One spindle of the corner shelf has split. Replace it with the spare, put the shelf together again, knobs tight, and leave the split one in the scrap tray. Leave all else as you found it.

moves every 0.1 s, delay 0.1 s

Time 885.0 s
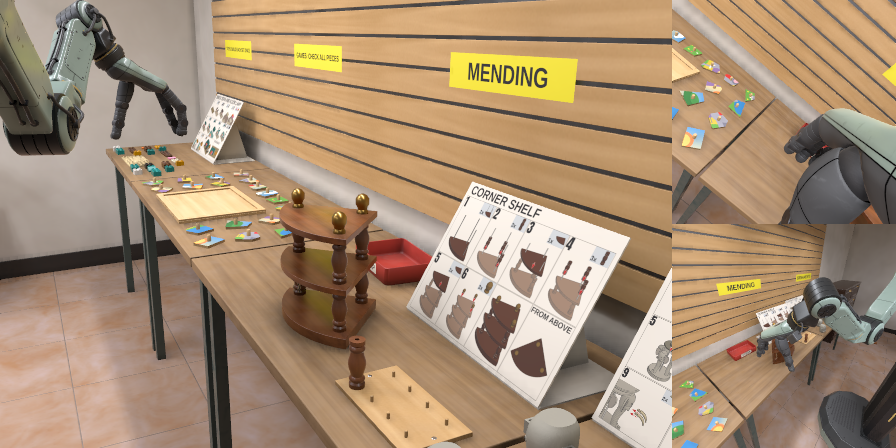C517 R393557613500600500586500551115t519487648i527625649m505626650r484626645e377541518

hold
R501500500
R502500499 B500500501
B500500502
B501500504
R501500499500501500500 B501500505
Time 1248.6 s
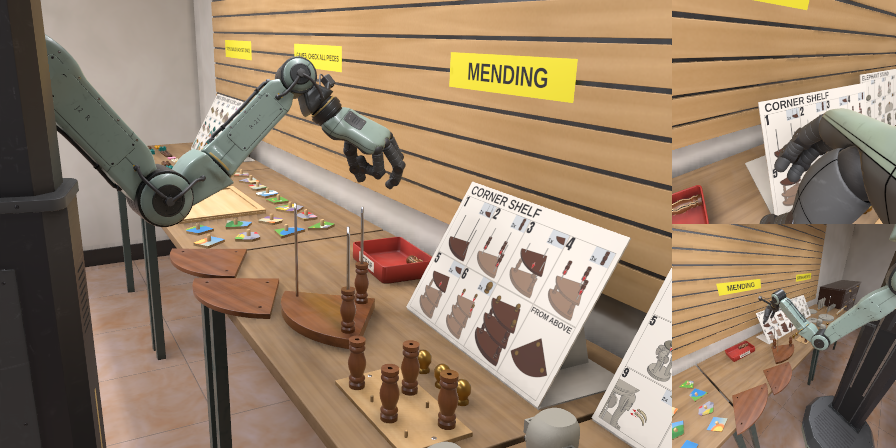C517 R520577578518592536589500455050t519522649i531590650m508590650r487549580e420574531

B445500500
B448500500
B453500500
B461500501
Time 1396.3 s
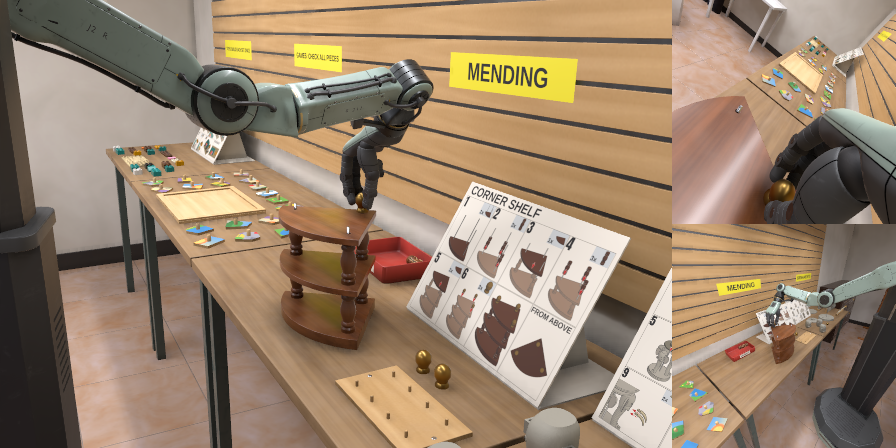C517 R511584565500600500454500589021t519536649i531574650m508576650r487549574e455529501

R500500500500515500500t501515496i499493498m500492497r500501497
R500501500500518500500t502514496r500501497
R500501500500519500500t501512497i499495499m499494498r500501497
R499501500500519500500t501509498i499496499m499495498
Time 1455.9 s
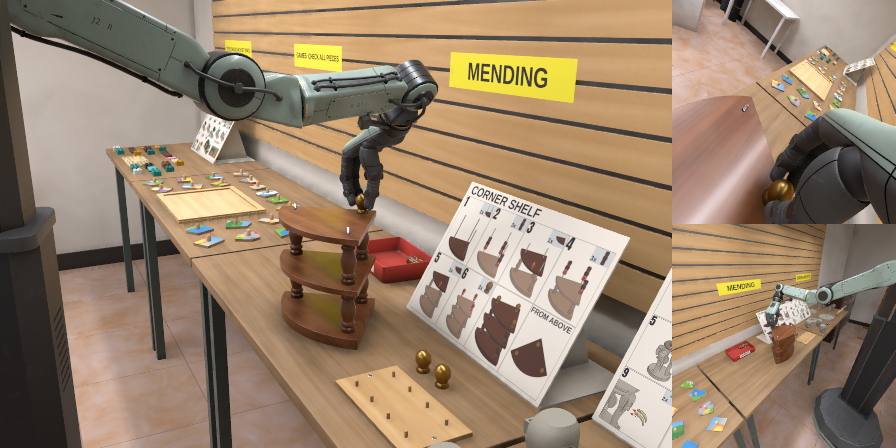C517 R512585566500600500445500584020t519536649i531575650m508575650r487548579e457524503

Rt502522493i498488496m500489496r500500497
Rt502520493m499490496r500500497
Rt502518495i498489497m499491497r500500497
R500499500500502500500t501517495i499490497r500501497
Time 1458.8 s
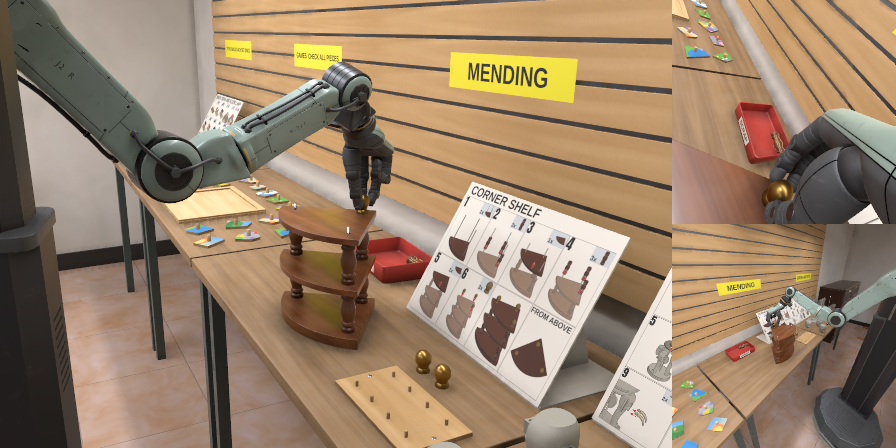C517 R512585566499600500544500590019t519536649i531574650m508574650r487552567e433554494

Rt501508498
Ri499496499m500498499
Rt501506498r500499500
Rt501505499i499497499m500499500r500499501
R500499500500502500500t501506499r500499503
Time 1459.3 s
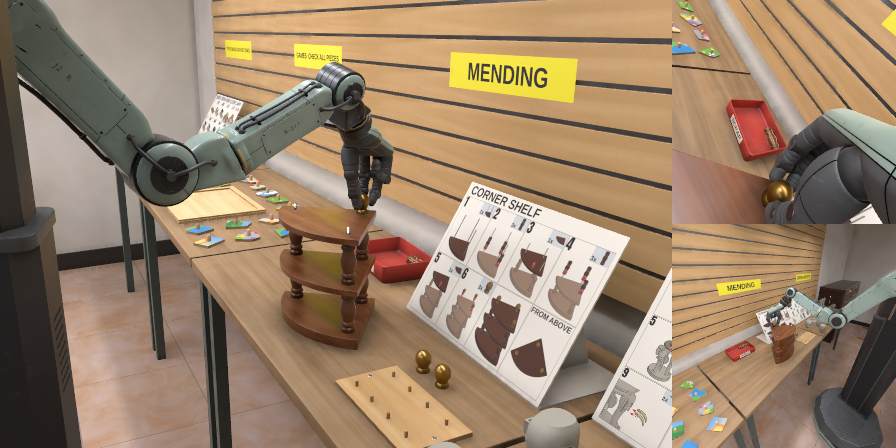C517 R512585566500600500550500587021t519535649i531574650m508575650r487552568e432555494

R500499500500506500500t502508498m500498499r500499502
R499500500500511500500
R499500500500516500500
R500499500500518500500
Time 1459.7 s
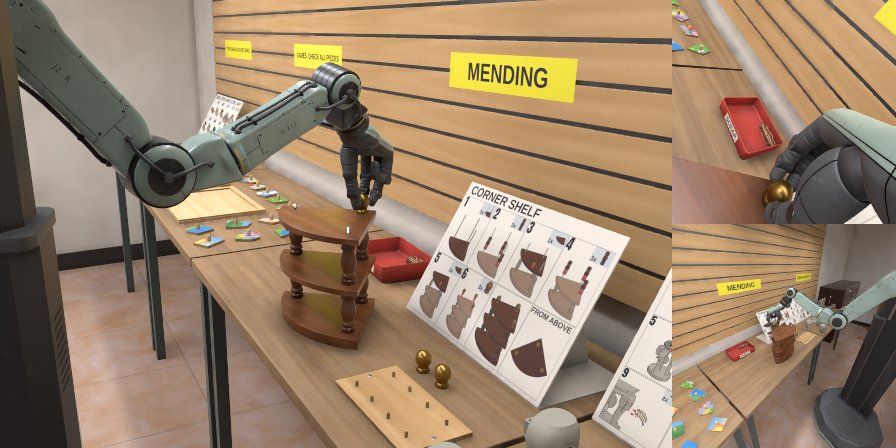C517 R512585566500600501558500582021t519535649i531574650m508575650r487551570e430556494

R499500501500517500500t501510498i499494498m500496499r500501499
R499500501499517500500t502512497
R500500500499518500500t502514496i499493497m500495498r500501498
R500500500500515500500t503515496m500494498
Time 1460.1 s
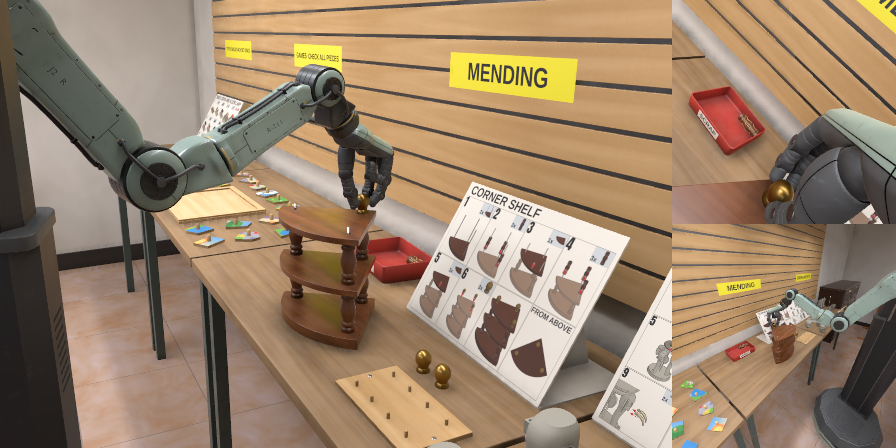C517 R512585566500600501577500563020t518536649i531574650m508575650r487551569e426557495

R500499501500511500500
R500499501500506500500t503517496i498492498m500494498
R500499500500502499500t503518495i498491498m500493497
hold
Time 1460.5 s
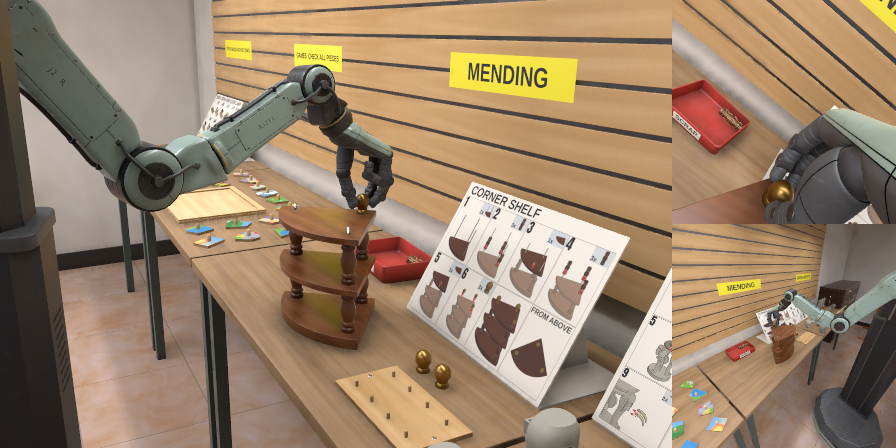C517 R512585566500600501587500549020t519536648i531574650m508575650r487552568e425558497

Rt503515496i499492498m500494498
Rt502512497i499493498m500496498
R500500501500503501500t502510497i499494498
R500500501500507500500t502509498i499495499m500497499
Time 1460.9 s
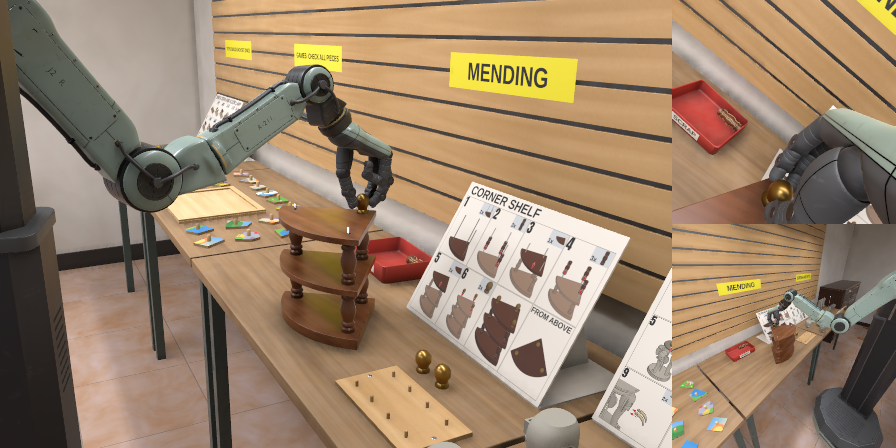C517 R512585566500600501588499548020t519536649i531574650m508575650r487552568e424558497

R500500501499511500500
R499499501499515500500t503512497i499495498
R500499501500517500500t503511497
R500499501500518500500t503509498
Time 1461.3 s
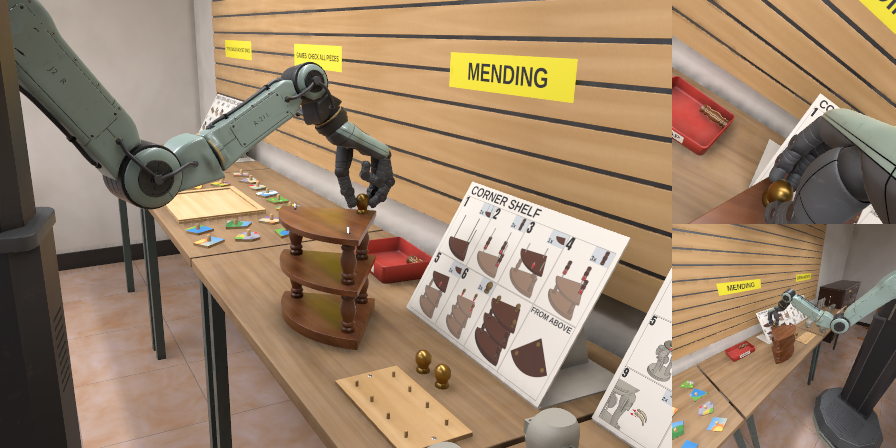C517 R512585566500600500595500530020t519536649i531574650m508575650r487552568e423557499

R500499501500518500500t503511498
R500499501500517500500t503514496i498493498m500495498
R500499501499515500500t503515496
R500499501499512500500t503514496
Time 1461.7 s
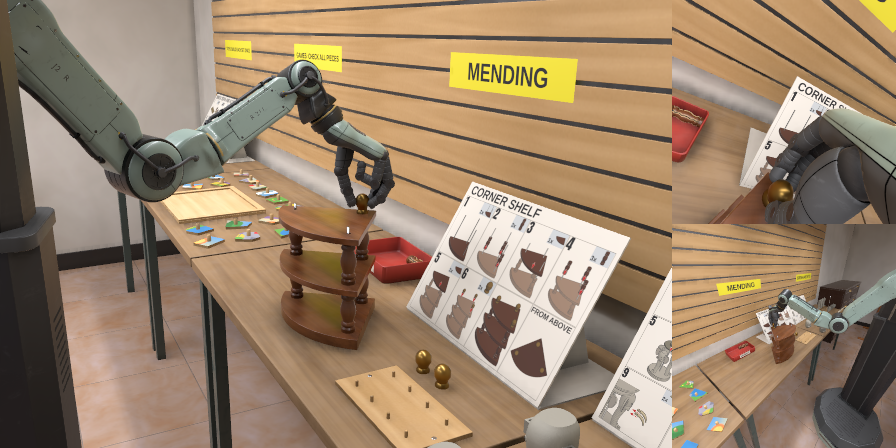C517 R512585566500600501600500504020t519536649i531574650m508575650r487552568e423556503

R500499501500507499500t503513497i499493498
hold
R500499500500500500500
hold
Rt504511497i499494498m500496498
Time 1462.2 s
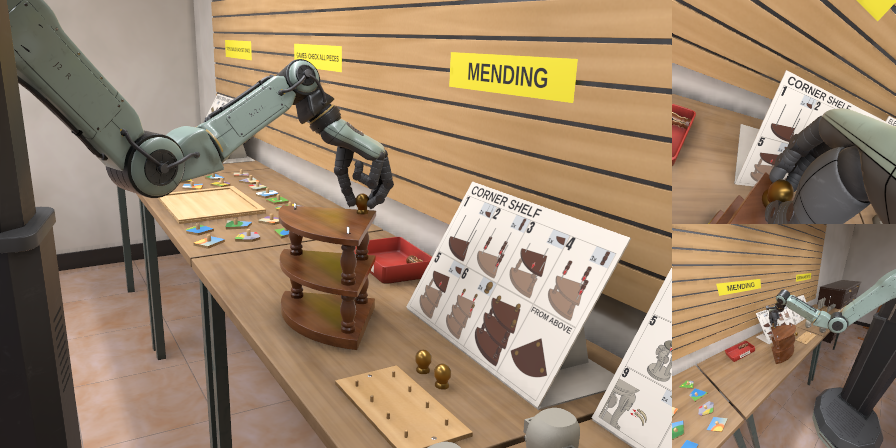C517 R512585566501600500600499495020t518536649i531574650m508575650r487552568e423555505

R500499501500502500500
R500499501500506500500
R500499501500510500500t504513497
R500499501500513500500t504515496i498493498m500494498
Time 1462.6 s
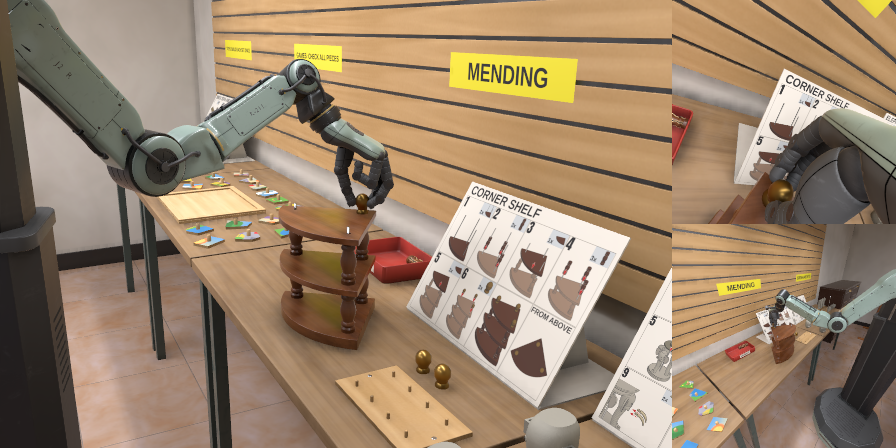C517 R512585566500600500600500491020t519536649i531574650m508575650r487552568e423554506

R500500501500515500500t504516496i498492498
R501500501500516500500
R501500501500516500500t504515496
R500500501499516500500t504514496i499493498
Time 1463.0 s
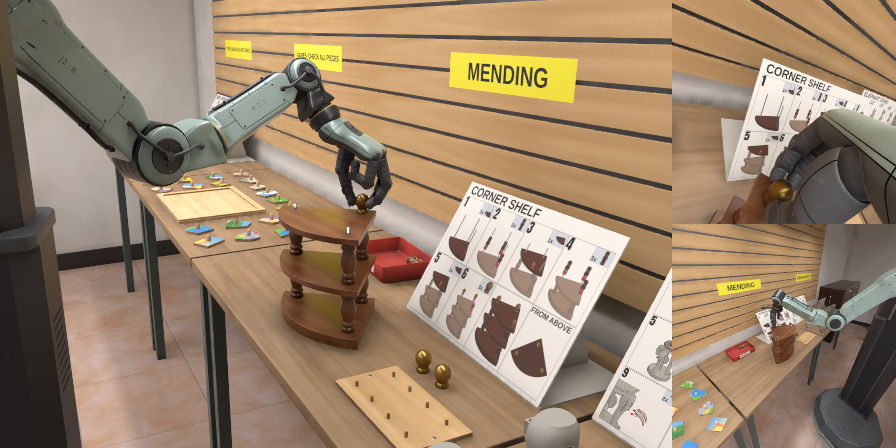C517 R512585566500600501595500470020t519536649i531574650m509575650r487552568e425551510

R500499502499515500500t504513497i499494498m500495498
R501499502500515500500t504512497
R501499501500513500500t504511497m500495498
R500499501500510500500t505511497
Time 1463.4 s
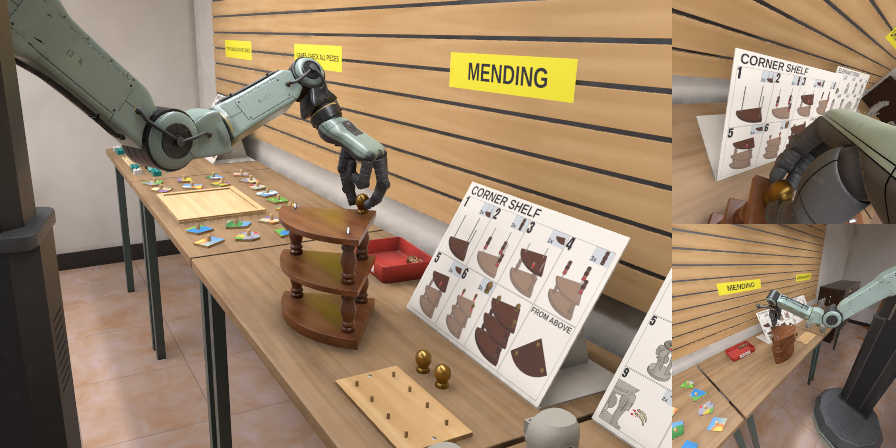C517 R512585566500600500586500448020t518536649i531574650m509575650r487552568e427545516

R501499501500506500500
Rt505513497
Rt505515496
Ri498493498m499494498
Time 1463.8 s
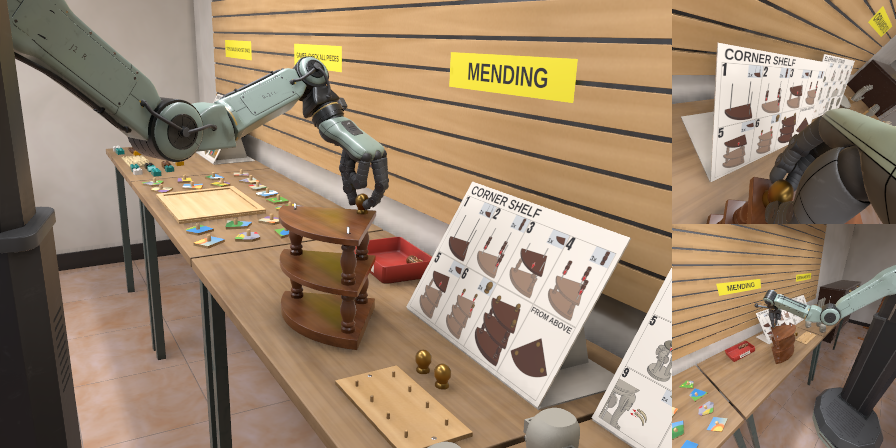C517 R512585566500600500580500440020t518536649i531574650m509575650r487552568e429543518

hold
R500499501500503500500t506515496
R500499501500506500500
R500499501500510500500t505515496
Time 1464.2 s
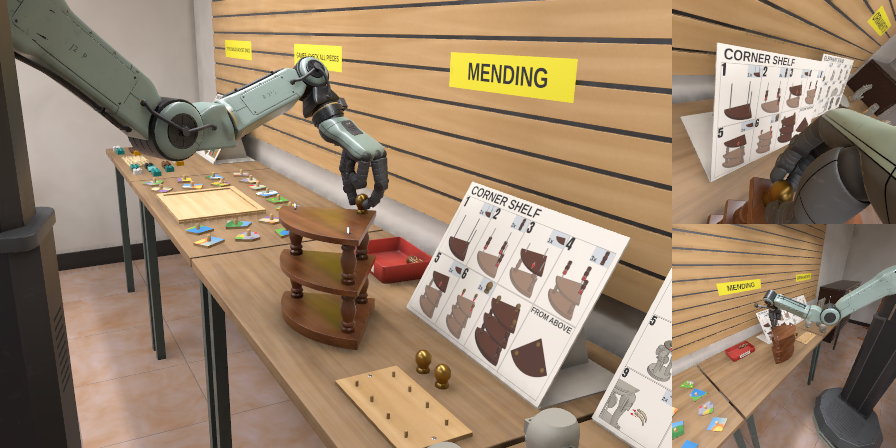C517 R512585566500600500579500439020t519536648i530574650m508575650r487552568e429542518

R500499501500514500500
R500500501500515500500
R500500500500515500500
R501500500500516500500
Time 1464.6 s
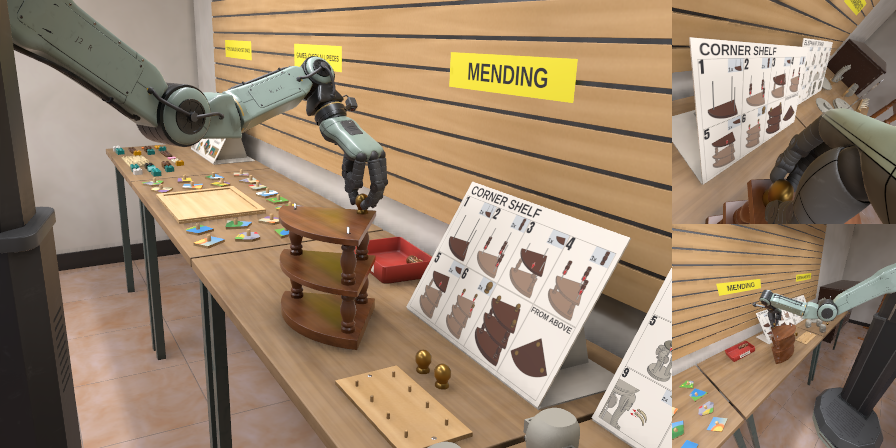C517 R512585566501600500566499425020t519536648i530574650m508575650r487552568e432536522

R501500501500516501500t505513497
R501500501500516501500
R501500500500516500500
R500500500501513500500
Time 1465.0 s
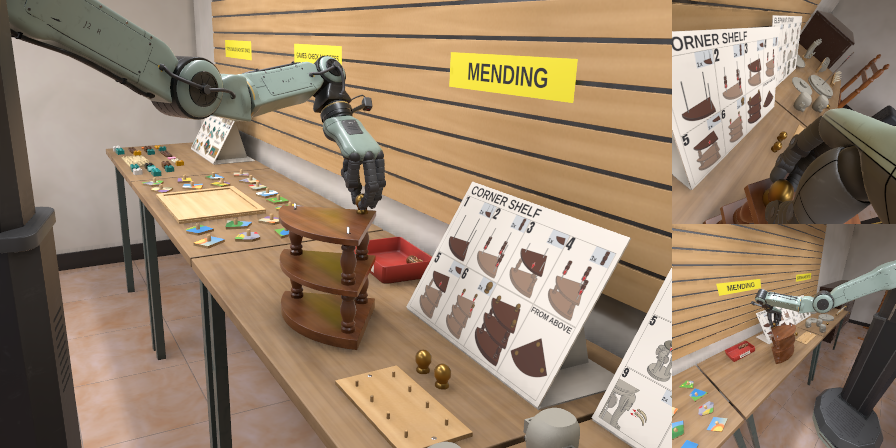C517 R512585566500600500547499412020t519536649i530574650m508575650r487552568e437525527

R500500500500510500500t503512497i499494498
R499500500500506500500
hold
hold
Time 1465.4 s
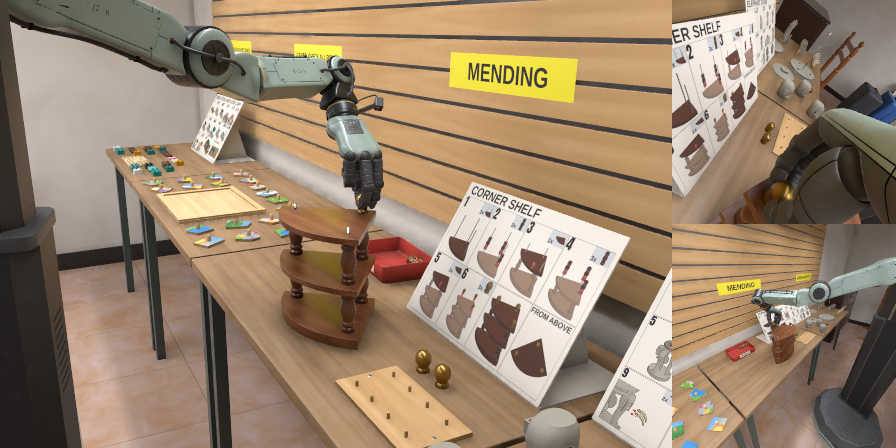C517 R512585566501600500533500405020t520536649i530573650m508576650r487552568e441515531

Rt502508498i499496499m500496498
Rt500502500i500499500m500499500
Rt500499500i500501500m500501500
hold
Rt500499500i500501500m500501500
Rt500499500i500501500m500501500
Rt500496500i500504500m500504500
Rt500493500i500509500m500507500r500498504
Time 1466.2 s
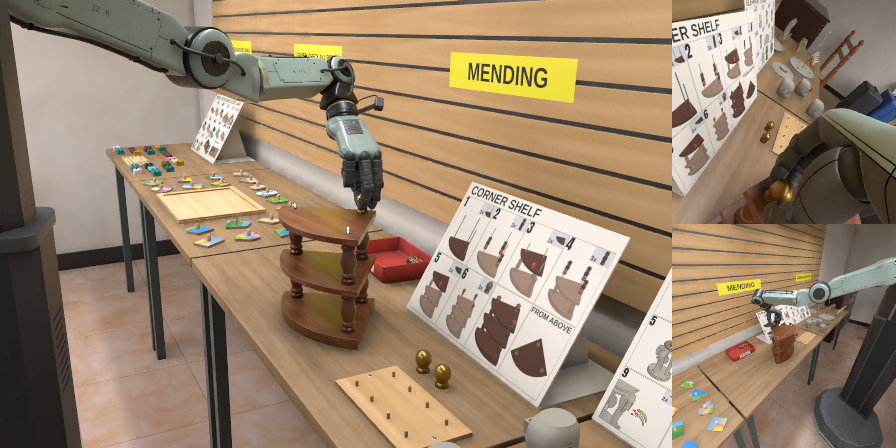C517 R512585566501600500532500405024t520534649i531576650m508579651r487552568e441515531

Rt500491500i500512500m500509500r500499506
Rt500493500r500499506
Ri500504500r500499507
Rm500501499
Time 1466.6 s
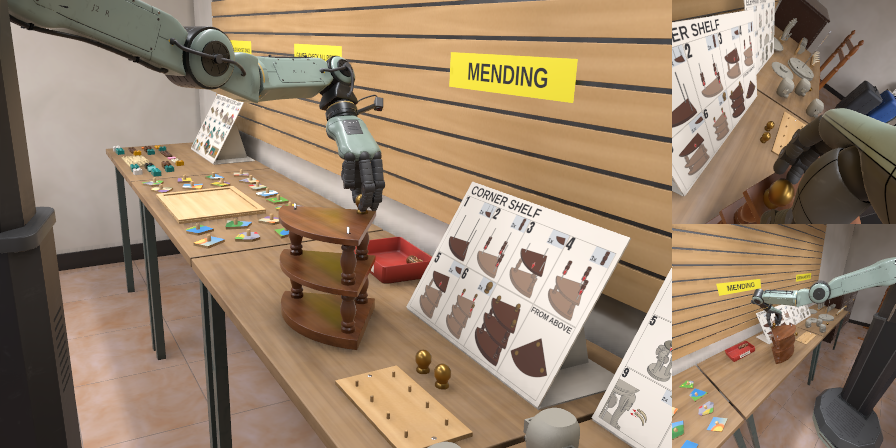C517 R512585566501600500532500405044t520525649i531588650m508588651r487550574e441515531

Rr500499504
Rr500499502
hold
R499500499r500500501
R499500498500498500500
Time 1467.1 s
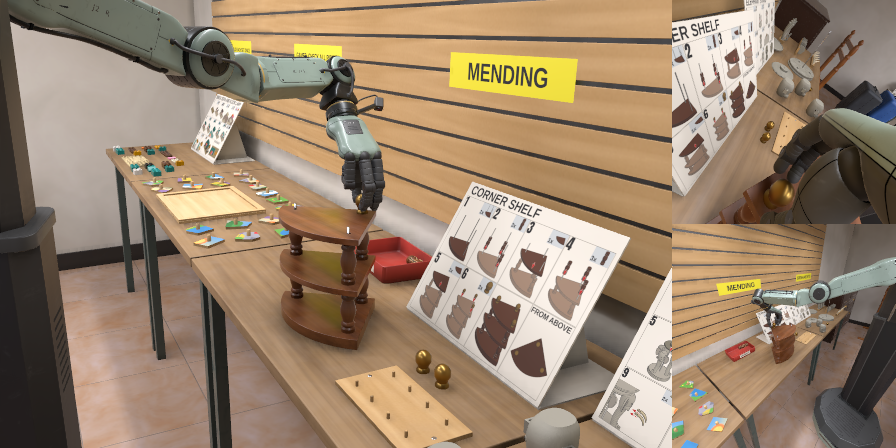C517 R512585566501600500532500405045t520524649i531588650m508588650r487548579e441515531

R500500499500493500500
R500499500500488500500
R499500500500483500500
R499500500500480500500
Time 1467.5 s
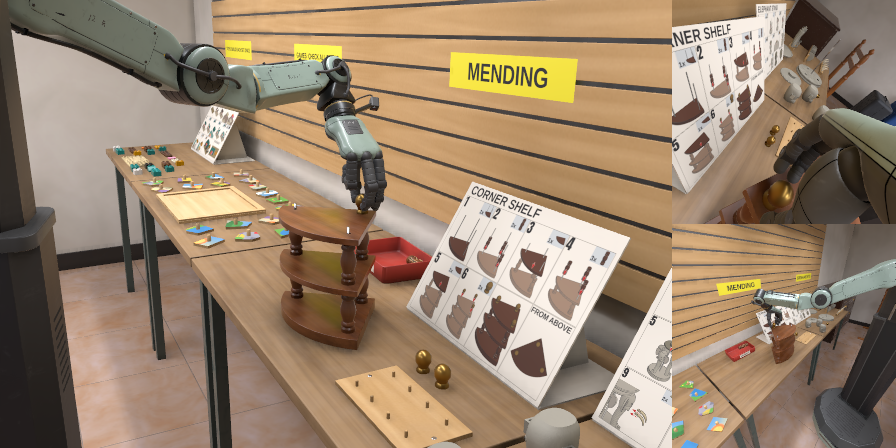C517 R512585566500600500542500409045t520524649i531588650m508588650r487549580e438523528

R499500500500478500500
R500500500500476500500
R500501499500471500500
R500501499500467500500
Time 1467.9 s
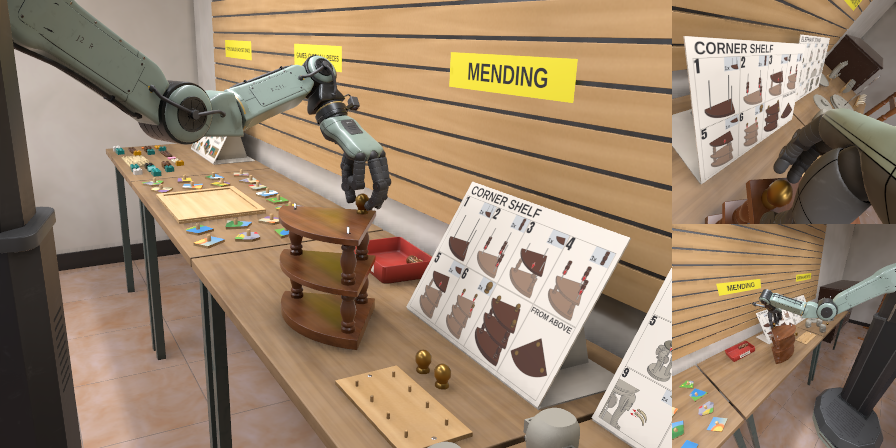C517 R512584566500600500570500429045t520524649i531588650m508588650r487549580e431538521

R500501500500465500500
R500500500501463499500
R499500500501462499500
R500500499500462500500
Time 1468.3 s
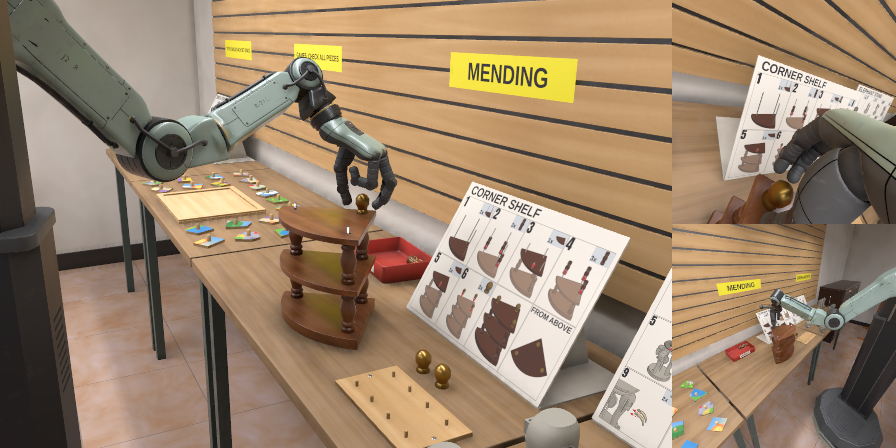C517 R512585566500600500597500475045t520524649i531588650m508588650r487549580e425551510

R500501500501463500500
R500501500501465500500
R500500500501465500500
R501500500501465501500
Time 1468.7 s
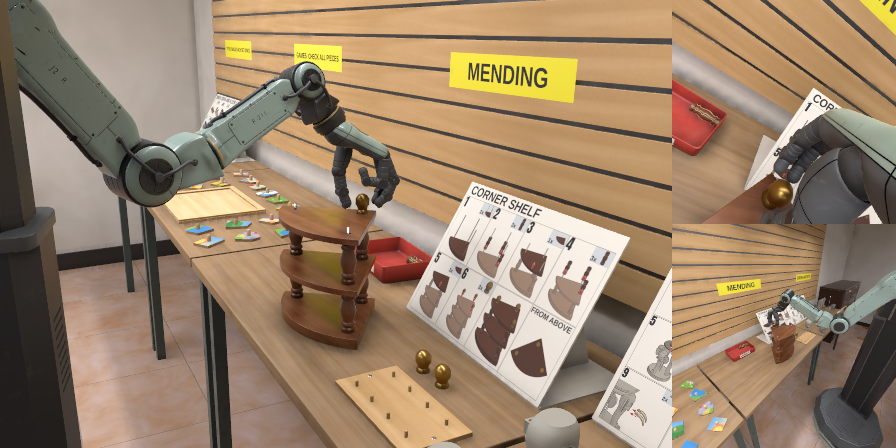C517 R512585566501600499595500532045t520524649i531588650m508588650r487549580e423557500

R501500500501466501500
R500500500501466501500
R500500500501468501500
R500500500501475501500
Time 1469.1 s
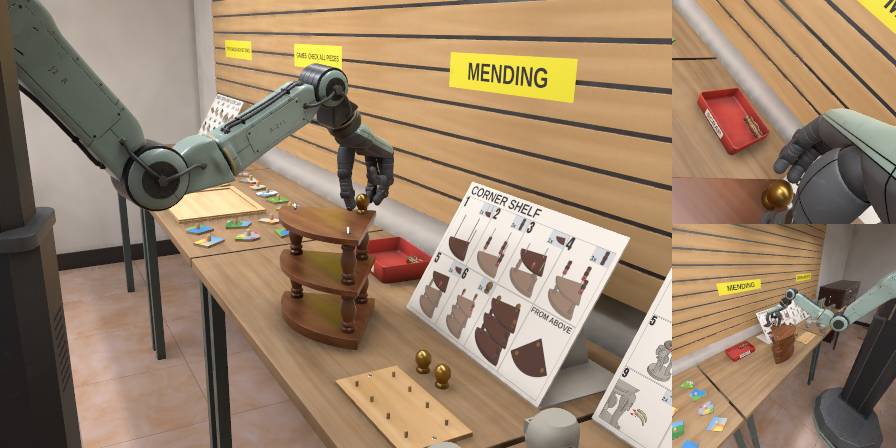C517 R512585566501600500565500576045t520524649i531588650m508588650r487549580e428557495

R500500500501483501500
hold
hold
hold
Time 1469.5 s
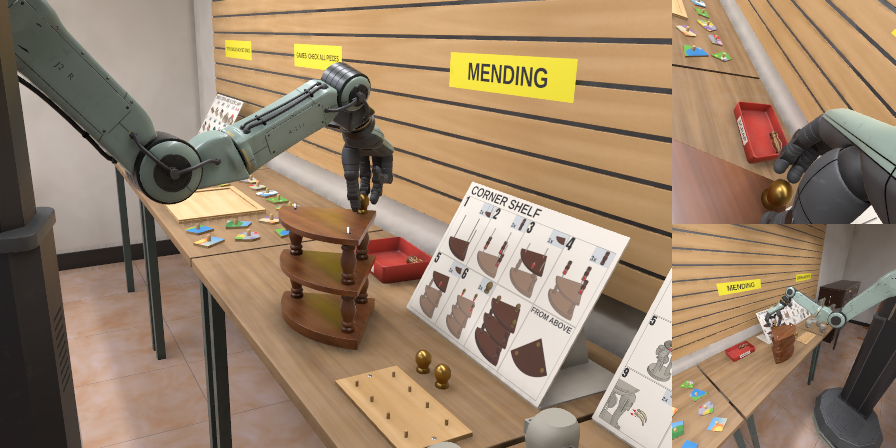C517 R512585566500600500542499591045t520524649i531588650m508588650r487549580e433554494

R500499500500500500500t500502500i500498500m500499500
Rt500505500i500494500m500496500
Rt500509500i500491500m500492500
Rt500511500i500489500m500490500
Rt500511500i500494500m500489500
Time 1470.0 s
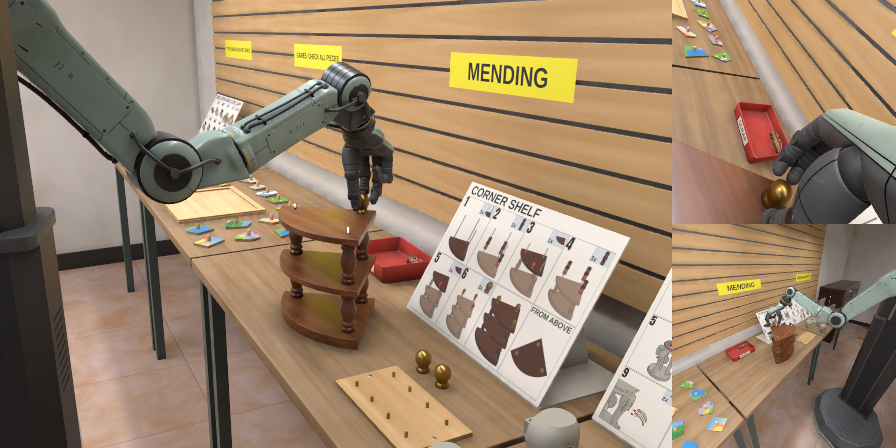C517 R512585566500600500542499591036t520529649i531583650m508584650r487549580e433554494

Rt500504500i500494500m500495500
Rt500498499m500495500
Rt501517495i499490497m500494497r500500499
Rt504535486i497483493m499486493r500500496
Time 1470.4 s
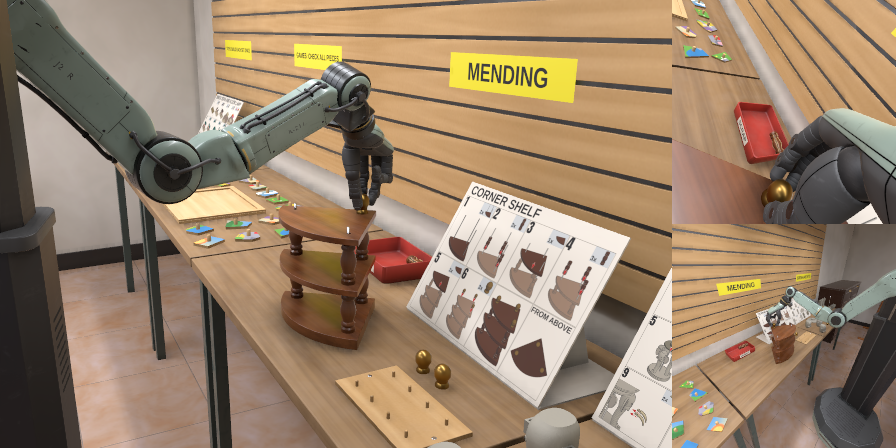C517 R512584566500600501542499591023t520534649i531576651m508576650r487549580e433554494

Rt505544481i497480492m499483491
Rt505541482r500500496
Rr500500497
Rt505538484i497482493m499484493r500500497
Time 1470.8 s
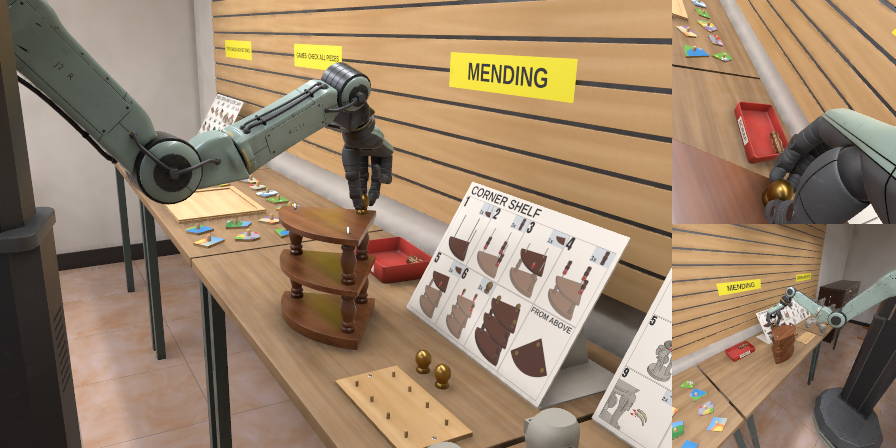C517 R512585566500600500542500591018t519537648i531574650m508574649r487549576e433554494

Rt504535486i497483494m499486494r500500497
Rt504531488i497485494m499487494r500501497
Rt503527490i497487495m500489495r500501497
R500499501500503500500t503525492i497488496m500490496r500501497
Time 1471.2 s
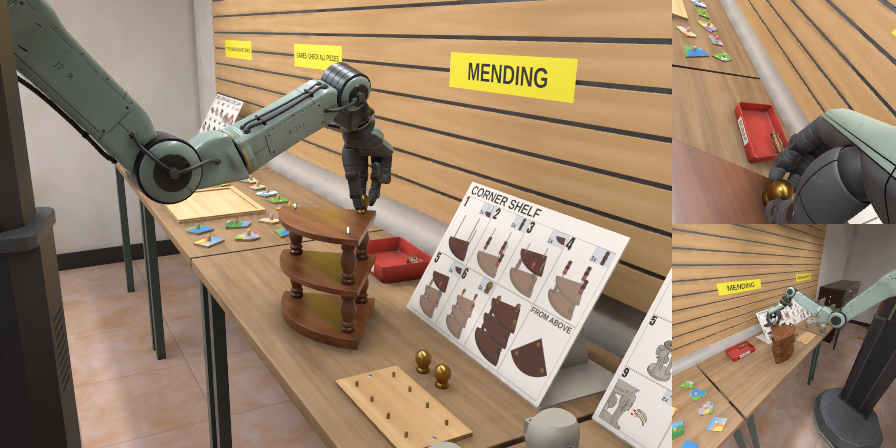C517 R512585566500600500542500591018t519537648i532573650m507574649r487549572e433554494

R500499501500508500500i497489496r500501497
R500499501500513500500t504524492m500490496
R501500500500516500500m500491496r500502499
R501500500500514500500t505525492m500490496
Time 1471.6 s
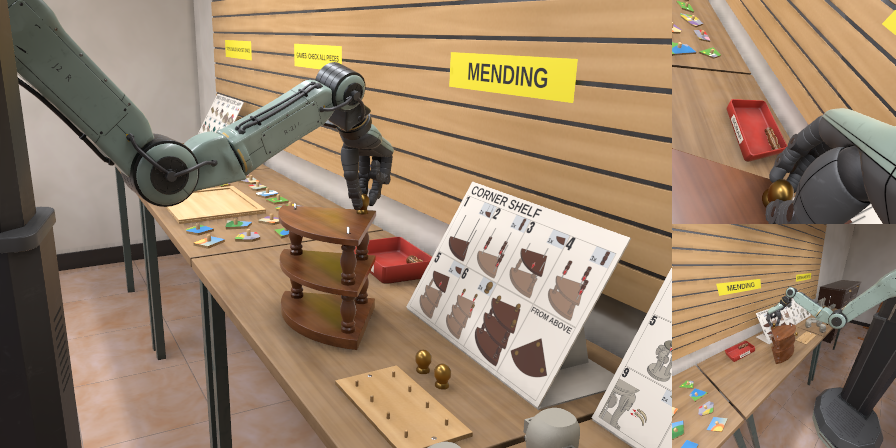C517 R511585566500600500552500585018t518537648i531573650m508574649r487550568e431555494

R501499500500511500500t506528490i498487496m500488495
R501499500500507499500t506529489
Rm499487494
Rt507529490m499488495
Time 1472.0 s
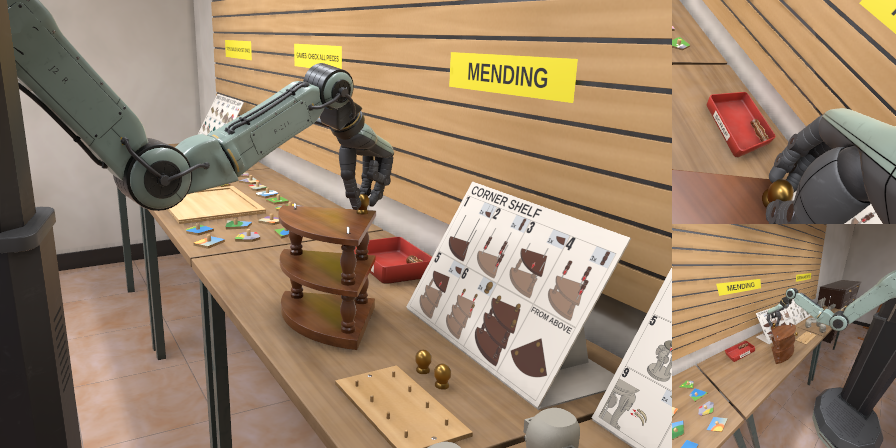C517 R512585566500600501565499576018t518537648i532573650m508575649r487552568e429557494

hold
Rt507527491i497488496
R501500501500504500500
R501500501500508500500t507525492i497489496m499489496
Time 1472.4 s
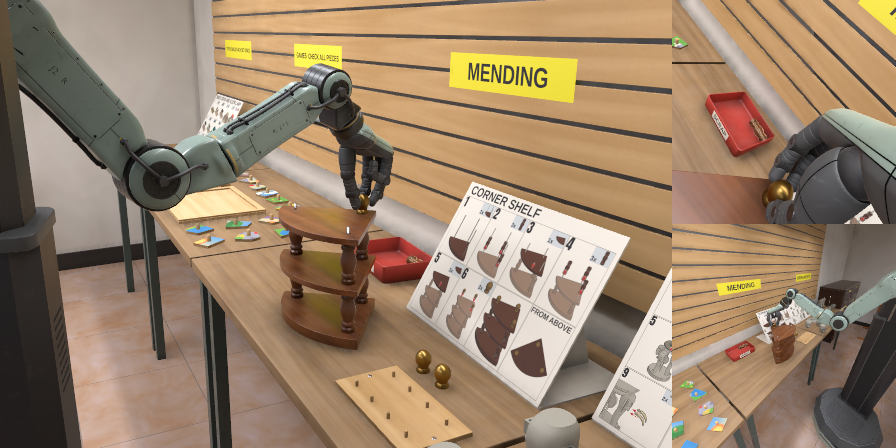C517 R512585566500600501566499575018t518537648i532573650m508574649r487552568e428557494

R500500501500513500500t507525492m499490496
R500500501500516500500t507524492
R501499501500514500500
R501499500500511500500
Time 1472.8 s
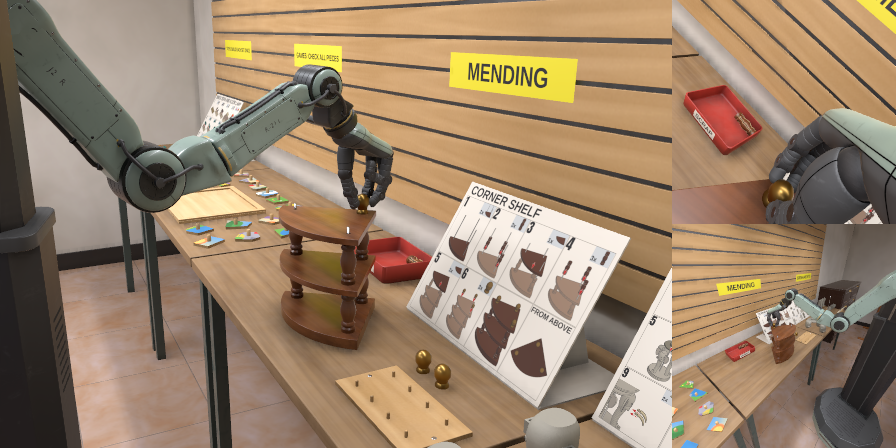C517 R512585566500600501579499561018t518536648i531573650m507574649r487552568e426558495

R501499500500507500500t508526491m500489495
hold
hold
R500499501499504500500
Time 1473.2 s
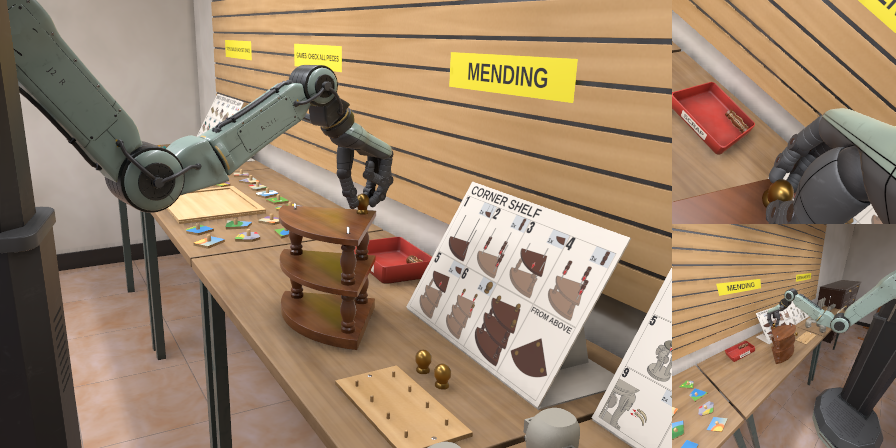C517 R512585566500600501584500555018t518536648i531573650m508574649r487552568e425558496

R500499501499509500500
R500499501500514500500
R500499501500517499500t509527491i497488496
R500499501500515499500
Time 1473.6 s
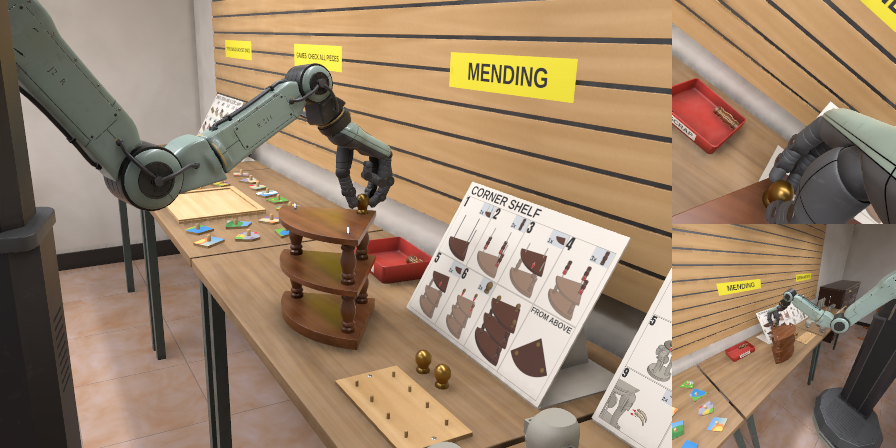C517 R512585566500600500591500541018t517537648i531573650m508575649r487552568e424558498

R501499500500511500500
hold
Rt511527491
hold
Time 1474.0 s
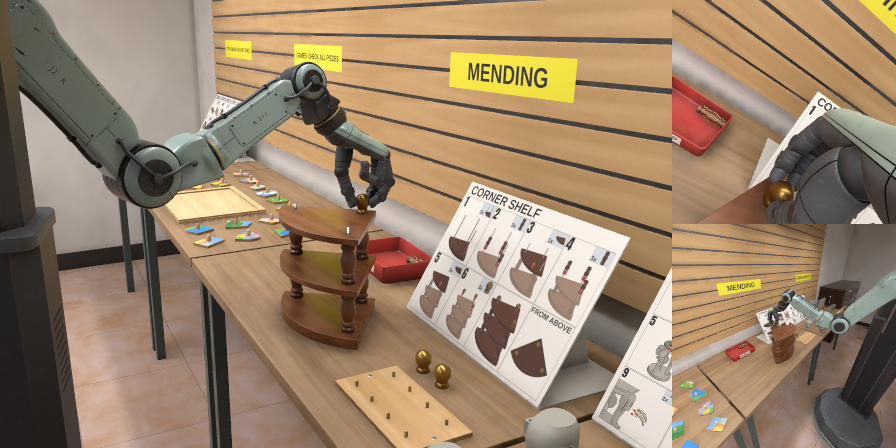C517 R512585567500600501595500530018t517537648i531572650m508575649r487552568e423557500

hold
R501500500500505500500
R501500500500510500500
R501500500500514500500
R501500500500516500500
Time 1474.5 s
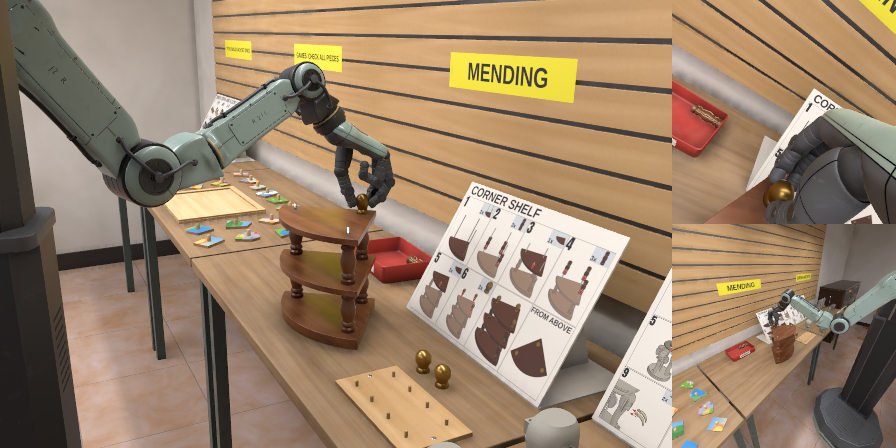C517 R512585567500600501597500523018t518537648i531572650m508575649r487552568e423557501

R500500500499515500500
R501500500499511500500
R501500499500506500500t512527491m500487494
hold
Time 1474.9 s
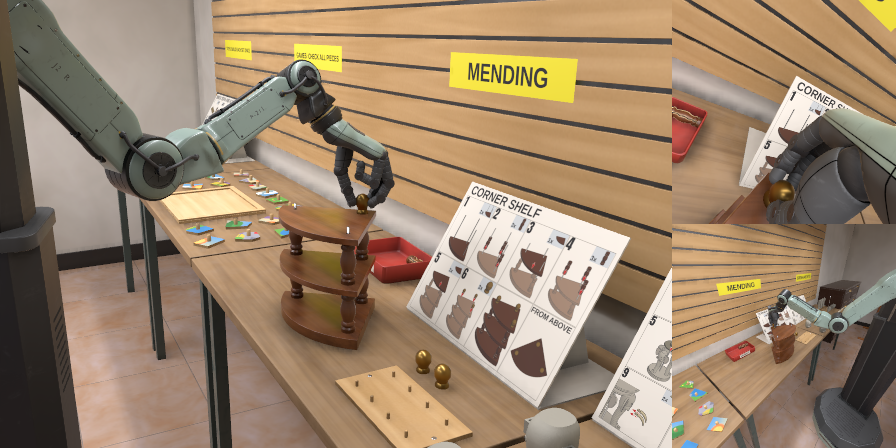C517 R512585567500600500600500504018t517537648i531572649m508575649r487552568e423555504

hold
R500500499499504500500
R500500499499508500500t506525491i498490496
R501500499500513500500
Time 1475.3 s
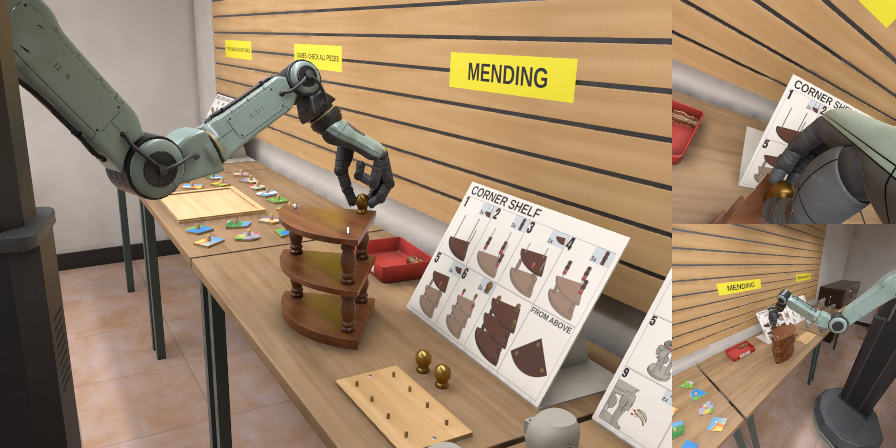C517 R512585567500600500600500500017t524538649i531571649m508576649r487552568e423555505

R500500498500516500500t499521493
R500499498500516500500t495521492m499486494
R500500498500516500500t492520492i498494498m499486494
R499501499499516501500t492517493i499495499m499490497
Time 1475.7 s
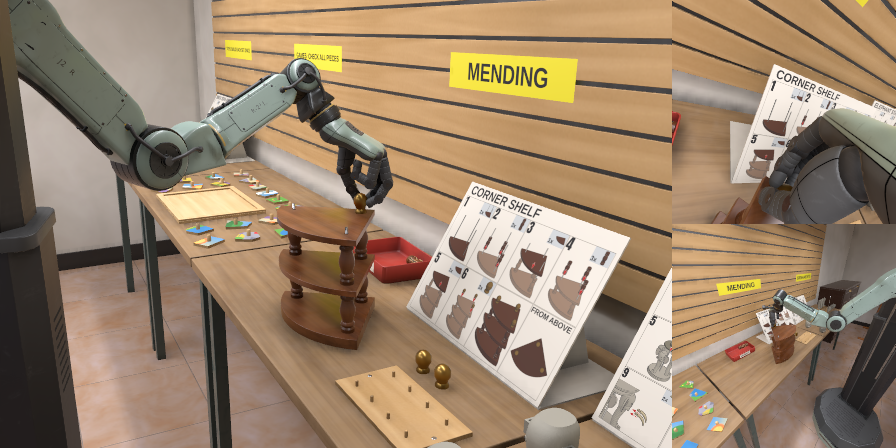C517 R512584567501600501598499479000t531548645i529564647m508571647r487552568e424552509

R499500500499516501500t494512496i500494499m500496500
R498500499500513500500t494509497i500495499
R496501499500509500500t495504499i500495499m500498500
Rt495500500i500496499m500498500
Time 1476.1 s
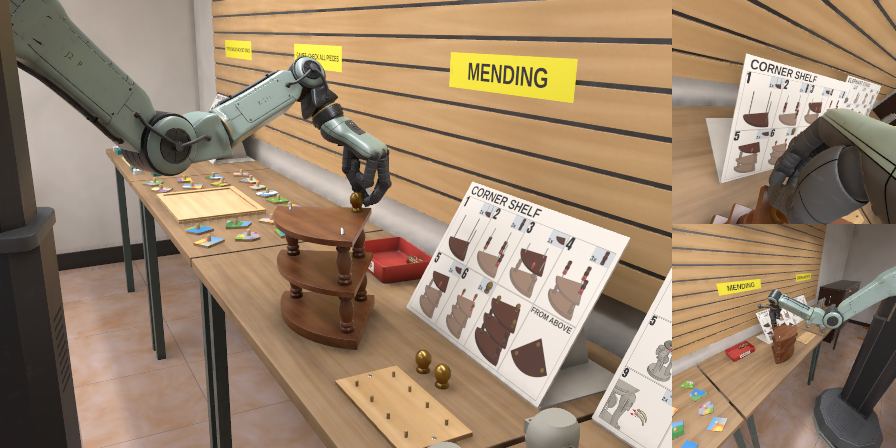C517 R513584567501600501590499457000t526554644i530567649m508567647r487552568e427547513

Rt495497502i500497500m500499501
Rt495495502i500498500m500500501
Rt495494502i500499500m500500501
Rr500499502
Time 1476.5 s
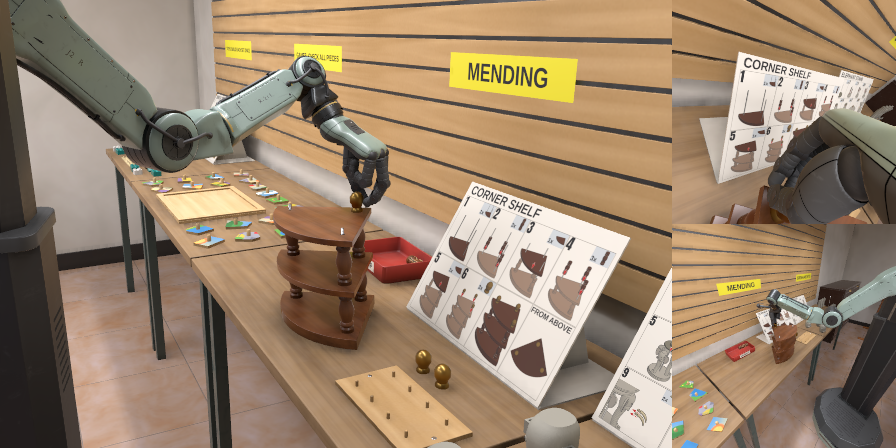C517 R513584567501600500588499453000t525551646i531567650m508569649r487552568e427546514

Rt495495502
Rt496491502i500505501m500504500r500498504
Rt496482502i500514501m500512500r500499506
Rt496477502i500520501m500517501r500499507
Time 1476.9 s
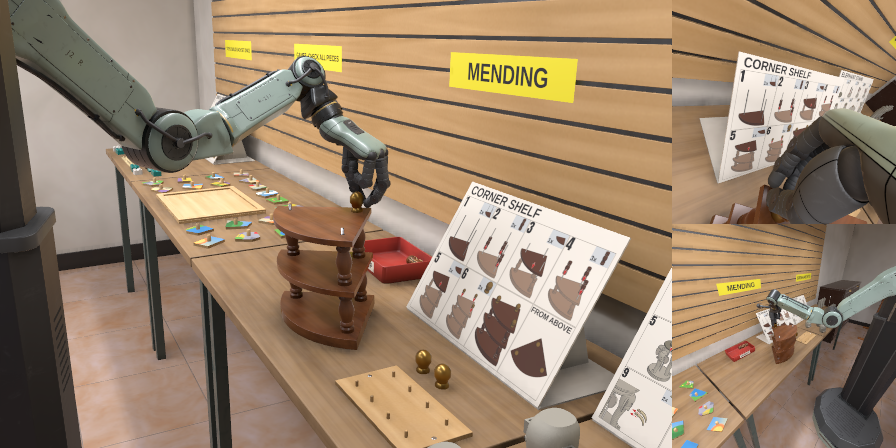C517 R513584567501600500589499453005t524547647i531569650m508572649r487550571e427546514

Rt495479501i500516500m500514501r500499507
R499500499500500500500t496486500m500508500r500499505
Rt499495500r500499503
Rt501500500
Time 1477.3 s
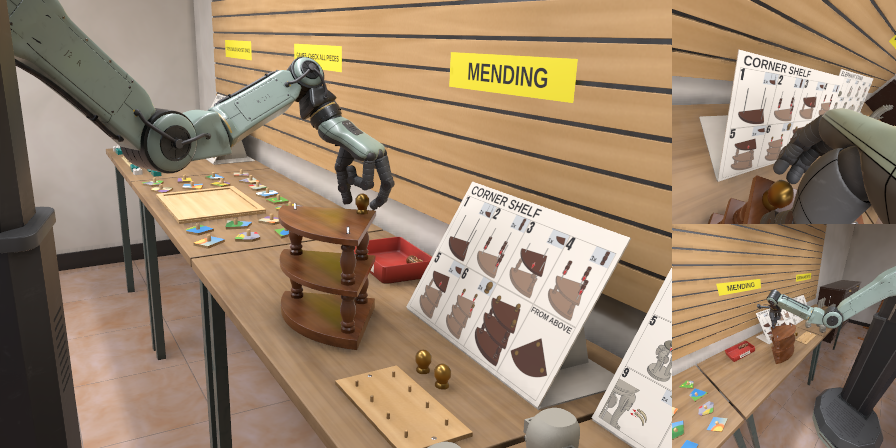C517 R512584566501600500588499453047t519522649i531588650m508588650r487549579e427547514

Rt501502500
hold
hold
hold
R499490500
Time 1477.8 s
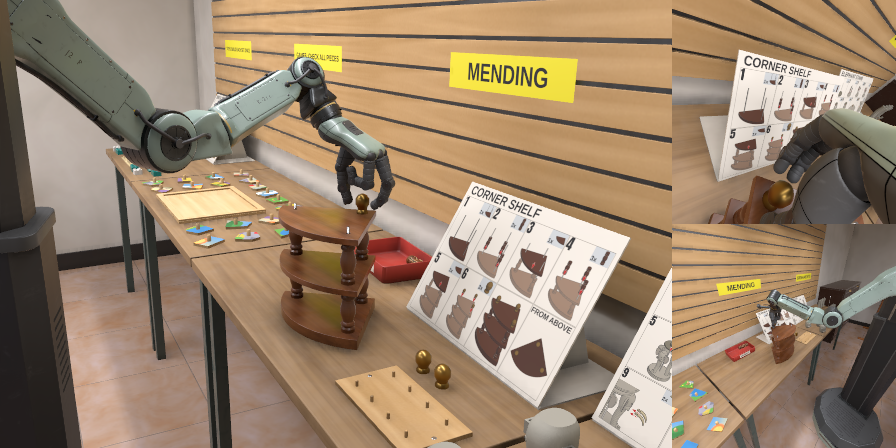C517 R512584566501600500588500453046t520524649i531588650m508588650r487548580e427547514

R500481498
R504476489500497500500
R509477478500494501500
R515486467500492501500
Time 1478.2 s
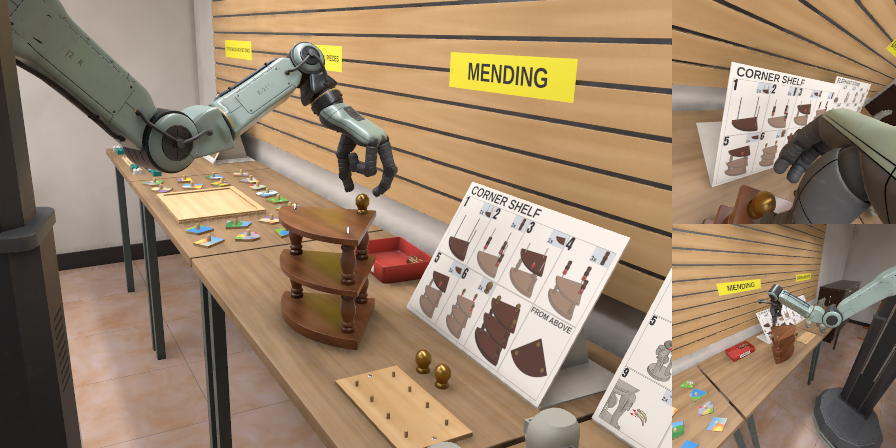C517 R513576563501600500590499456046t520524649i531588650m508588650r487548580e427547514

R519496459500490500500
R520502457500489500500
R519502459500489500500
R518502459500490500500
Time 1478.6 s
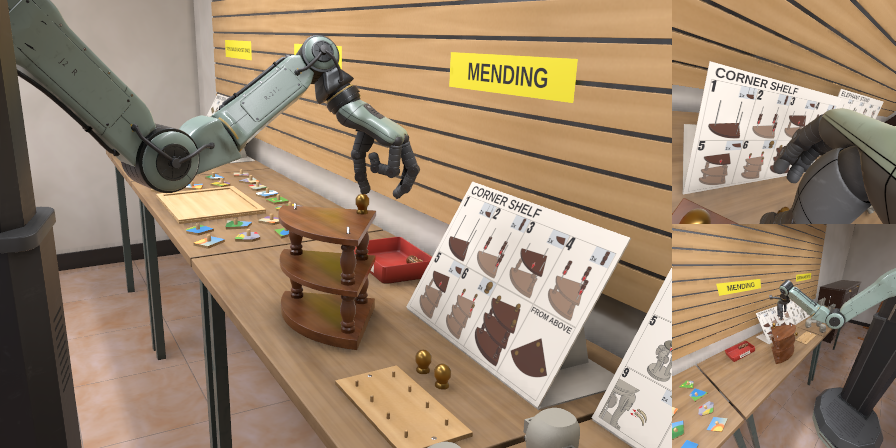C517 R522574546500600501596500471046t520524649i531588650m508589650r487548580e430552503

R518503458500490500500
R519503458500489499500
R519505459500489499500
R516512461500490500500
